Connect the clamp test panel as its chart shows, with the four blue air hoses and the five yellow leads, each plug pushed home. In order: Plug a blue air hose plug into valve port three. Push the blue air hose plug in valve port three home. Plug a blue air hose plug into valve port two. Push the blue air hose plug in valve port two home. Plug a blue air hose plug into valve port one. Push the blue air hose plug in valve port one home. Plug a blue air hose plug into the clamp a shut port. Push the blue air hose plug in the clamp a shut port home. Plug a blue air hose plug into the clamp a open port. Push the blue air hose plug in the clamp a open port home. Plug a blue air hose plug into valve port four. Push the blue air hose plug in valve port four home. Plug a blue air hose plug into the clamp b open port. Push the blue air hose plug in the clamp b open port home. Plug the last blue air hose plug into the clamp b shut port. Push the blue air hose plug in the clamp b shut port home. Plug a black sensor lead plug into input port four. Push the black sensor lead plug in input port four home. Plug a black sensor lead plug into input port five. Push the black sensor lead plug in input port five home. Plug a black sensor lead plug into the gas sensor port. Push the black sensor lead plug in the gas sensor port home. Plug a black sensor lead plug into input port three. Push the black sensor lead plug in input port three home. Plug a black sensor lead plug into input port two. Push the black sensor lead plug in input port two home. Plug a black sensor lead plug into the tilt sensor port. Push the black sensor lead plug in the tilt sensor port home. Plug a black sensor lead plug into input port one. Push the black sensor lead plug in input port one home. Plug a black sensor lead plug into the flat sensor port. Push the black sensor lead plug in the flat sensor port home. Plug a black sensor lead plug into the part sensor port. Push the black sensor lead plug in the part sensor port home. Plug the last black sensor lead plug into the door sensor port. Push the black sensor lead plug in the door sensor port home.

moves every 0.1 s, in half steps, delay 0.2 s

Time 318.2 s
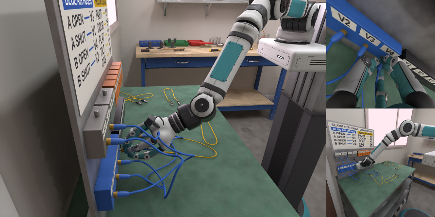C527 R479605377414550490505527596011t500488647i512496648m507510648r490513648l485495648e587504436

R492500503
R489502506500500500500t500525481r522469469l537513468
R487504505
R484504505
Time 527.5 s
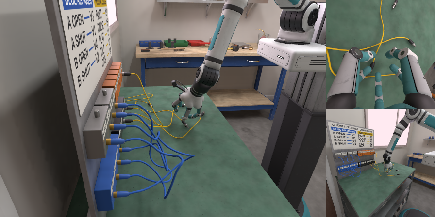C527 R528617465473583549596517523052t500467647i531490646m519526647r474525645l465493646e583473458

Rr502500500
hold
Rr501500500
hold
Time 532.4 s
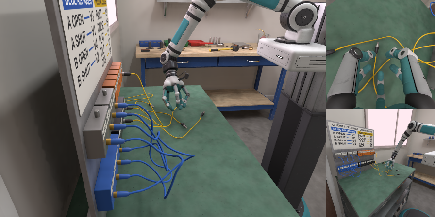C527 R521616475518574436404527504050t500467647i532490646m519526647r480527647l469490646e568486508

R495498504498468507500
R500498503500486503500
R503498500500496500500
hold
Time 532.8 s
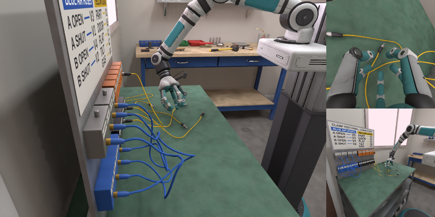C527 R519616476533574442406520473050t500467647i532490646m519526647r480527647l469490646e565492506

hold
hold
hold
R517512476500506500500
R533526451500510500500
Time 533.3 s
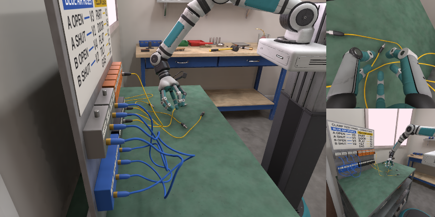C527 R519616476534574442406521471050t500467647i532490646m519526647r480527647l469490646e565493506

R538530445500512500500
R533526451500512500500
R526526462500508500500
R518526471498504501500
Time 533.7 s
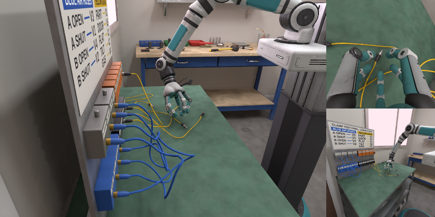C527 R525622467530574440405521478050t500467647i532490646m519526647r480527647l469490646e565492502

R511524481498502501500
R505522491t500502500i499500500m499499500r501498500l501500500
R503514498t500505500i496501500m497496500r503496500l505501500
R503508500t500508500i492502500m495493500r505493500l508502500
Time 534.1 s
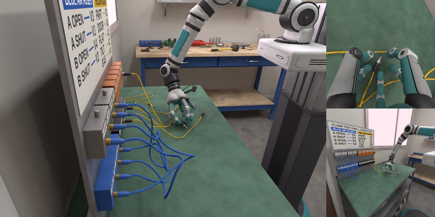C527 R528627461528574439404521481050t500467647i532490646m519526647r480527647l469490646e564494498

R506508501t500510500i490503500m493491500r506492500l509504500
R504510499t500511500i489504500m493490500r506490500l510504500
R503508500t500512500i489504500m493490500r506490500l510504501
R503504500t500508500i489504500m496495500r505491501l509504501
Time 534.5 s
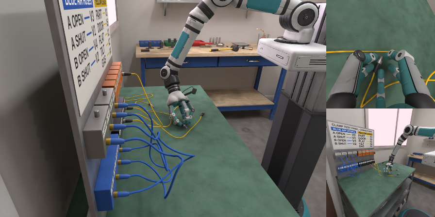C527 R528630461528574439404520481032t500476647i524492647m514520647r487520646l478492646e564496498

Rt500505500i495502500m496495499r501495500l503504500
Rt500503500i495502500m497496499r501494499l505505499
R503500500t500505497i493502496m495493496r503490495l508507495
R503498500t500511494i486504491m491488491r508483490l516509490
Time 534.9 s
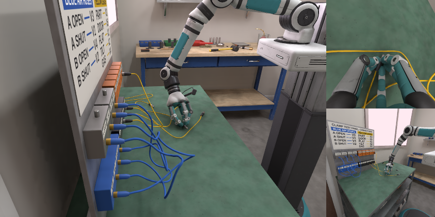C527 R528631461528574439404520481014t500486647i514496647m509512647r493515648l485491648e564497498

R503482500t500514492i482506488m489485488r510479486l520511487
R503460500t500511494i485505490m491488491r508480487l518510488
R502438503t500507496i489504493m494491494r506483490l514509491
R504430505t500503498i495502497m497496498r502488494l508507495
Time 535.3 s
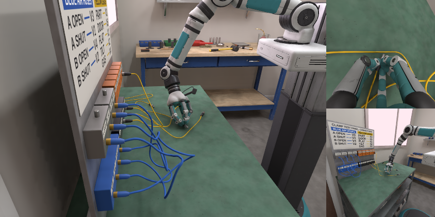C527 R528629460528574439404520481005t500491644i509497644m505507643r496515647l488492646e564496498

R504452505t500502499i496501498m498497499r501489495l507507496
R504482502
hold
hold
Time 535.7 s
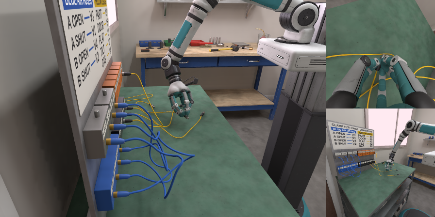C527 R529618461528574439404520481007t500490645i510496645m505507644r495515647l488492647e567485498

Rt500498501i501500501m502503502r499495499l501504499
R501498502l502505499
Rr499493499l502506499
Rr499492498l503507499
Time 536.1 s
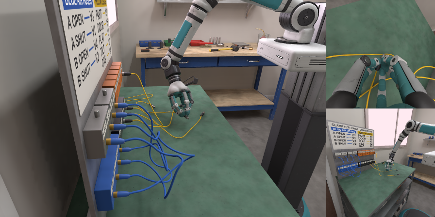C527 R529618461528574439404520481009t500489646i511496646m505508645r495516648l487491647e567485498

Rr499490497l504508498
Rr499489496l505509497
Rr499488496l506509496
Rr499487495l506510496
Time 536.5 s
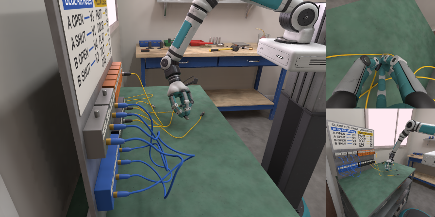C527 R529618461528574439404520481011t500488646i512496647m507509646r494516649l486492649e567485498

Rr499486495l507511495
R501504502r499486494l507512495
R500522500r499485494l508512494
R500538500500502500500r499484493l508513494
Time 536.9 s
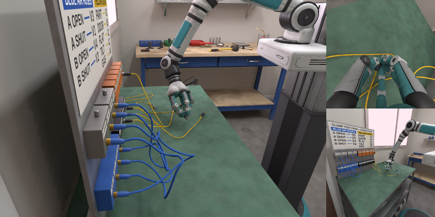C527 R529618461528574439404520481011t500488646i512496647m507509646r494515648l486492649e567485498

R500544500r498483493l509514493
R500538500l509515493
R503530500r498482492
R503520500t500497500i502499500m502503500r496484492l506515492
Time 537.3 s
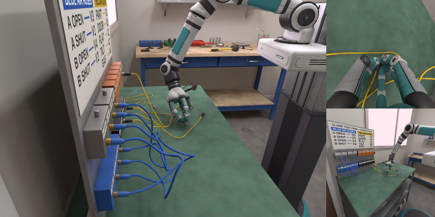C527 R528626460528574439404521482010t500488646i512496647m507509646r494515648l486492648e565492498

R501506502t500493500i506498500m504506500r493487492l502514492
R501494502t500490500i509497500m506508500r490490492l498513492
R501484502t500489500i511497500m507510500r487493493l493512493
R502482503t500489500i511497500m507510500r485497494l490510494
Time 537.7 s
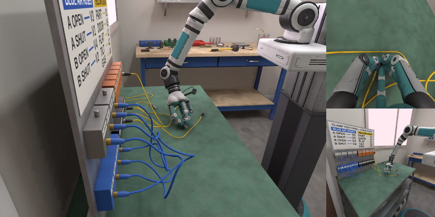C527 R528630460528574439404521482016t500484646i515495646m509512646r492515646l484493646e564496498

R502488503t500489500i512496500m508510500r485501495l488508495
R501494502m506508501r488501497l491506497
R501500502r490500499l493506499
R501502502r493499500
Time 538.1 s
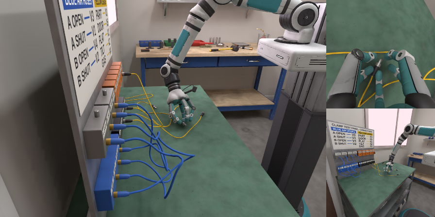C527 R528627460527574439404520482043t500470646i528491646m517523646r478520642l469496642e564493498

R501502502r496499501l499504501
R501500502r499498501l501502501
Rr502498502l503501502
Rr503499502l503500502
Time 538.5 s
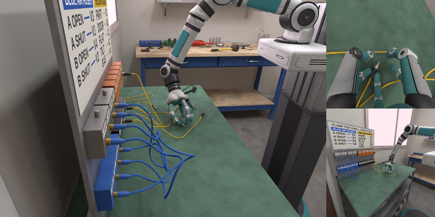C527 R528628460528574439404521482053t500468646i531490646m520527647r471523643l463498643e564494498

Rr504499502l504500502
Rr504499502l504499501
Rr504500502l503498501
Rr503500501l502498501
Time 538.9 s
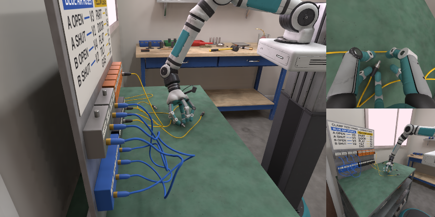C527 R528628461527574439404520482051t500467646i531490646m520527647r474523645l466497646e564494498

Rr505503501l502495501
Rr504503500l501495500
hold
hold
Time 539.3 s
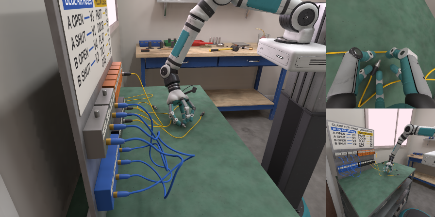C527 R528628460528574439404521482049t500467646i531490646m520527647r479525647l469493647e564494498

Rl499499500
Rr500501500
hold
hold
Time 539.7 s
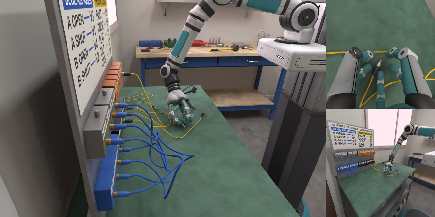C527 R528628460528574439404521482049t500467646i531490646m520527647r481526647l469490647e564494498

R501492502
R500486503
R496488508500506500500
R494496515500510500500
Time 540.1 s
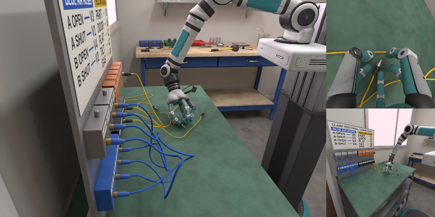C527 R528627460528574439404520482050t500467646i531490646m520527647r481527647l469490647e564494498

R497504512500508500500
R499508506
R501506502
hold
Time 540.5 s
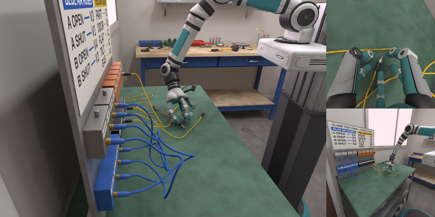C527 R527627462524574438403521487050t500467646i531490646m520527647r481527647l469490647e565493500

hold
hold
hold
hold
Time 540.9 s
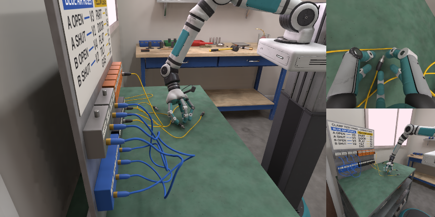C527 R527628462524574438403521487050t500467646i531490646m520527647r481527647l469490647e564494500

hold
hold
hold
hold
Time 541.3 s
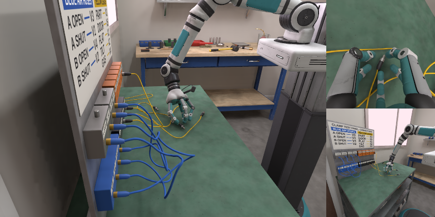C527 R527628462524574438403521487050t500467646i531490646m520527647r481527647l469490647e564494500

hold
hold
R500498490
R498498481
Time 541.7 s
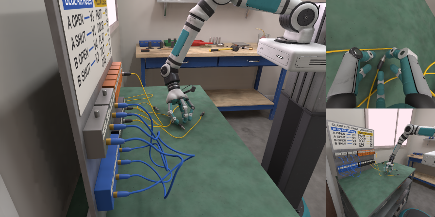C527 R527628462524574438403521487050t500467646i531490646m520527647r481527647l469490647e564494500

R497500487
R500500497
R503502500
R504502502t500501500i499501500m499499500r501497500l502501500
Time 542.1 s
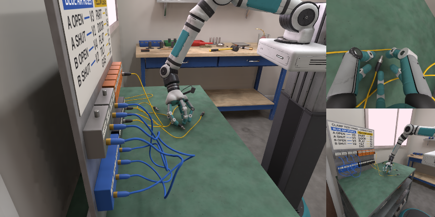C527 R526628459524574438403521487050t500467646i531490646m520527647r481527647l469490647e564494498

R504504502t500505500i496502500m497496500r503495500l505502500
R504506502t500508500i492503500m495493500r505492500l508503500
R503508500t500510500i490503500m493491500r506491500l510503500
R502508499t500511500i489503500m493490500r507490500l511504500
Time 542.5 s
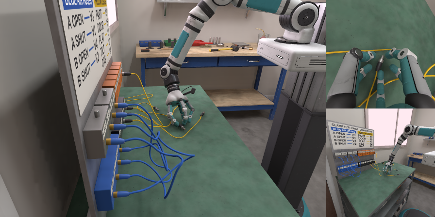C527 R526629460524574438403521487044t500470646i530491646m518525647r483524647l472491647e564495498

R502506499t500511500i489503500m492490500r507490500l511504500
R503504500t500508500i491503500r500498499l503502500
Rt500503497i493502495m495494495r504492494l507504495
Rt500509492i484505487m490486486r510482485l517509486
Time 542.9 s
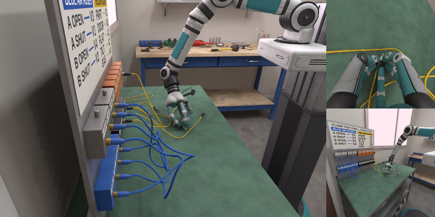C527 R526630460524574438403521487019t500483647i518494647m511515647r491516648l483492647e564496498

Rt500517485i475508477m484478476r517473475l528512476
R501494502t500517487i477508480m486480479r515473476l527514476
R501478502t500514490i480508484m487483483l524514479
R501460502i481507485r513476479
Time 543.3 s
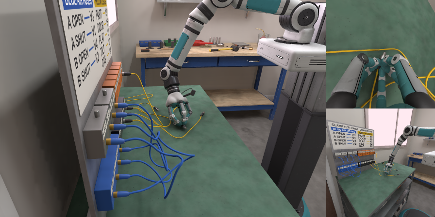C527 R526631459524574438403521487005t500490641i508496639m505506640r496512643l489491642e564497498

R501444502
R501436502
R501456502
hold
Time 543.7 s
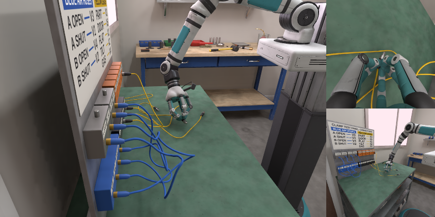C527 R526622459524574438403520487004t500490640i508497639m505506640r496512642l489491642e565490498

hold
hold
hold
hold
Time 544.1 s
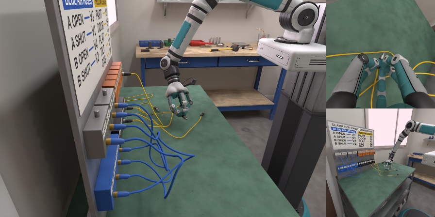C527 R526618459524574438403521487004t500490640i508497639m505506640r496512642l489491642e567486498

hold
hold
R511484481506514498500
R519468462512528493500
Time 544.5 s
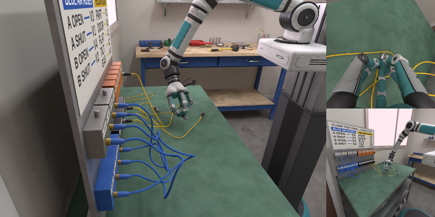C527 R526618459524574438403521487004t500490640i508497639m505506640r496512642l489491642e567486498

R523462454515534493500
R522464457516538495500
R518466458516540495500
R516468459515538496500
